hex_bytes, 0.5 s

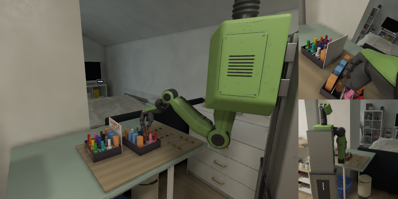R -20 337 816, -19 98 -11, -72 -6 69, 6, tips 15 36 124, 24 57 125, 6 58 125, -10 43 56. Base. Camera 1310, 0 22 98, 100 0 0

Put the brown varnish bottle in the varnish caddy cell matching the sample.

7DF7F088C8367E07E6FFF8007F380780A81180C800800800800800800800800800
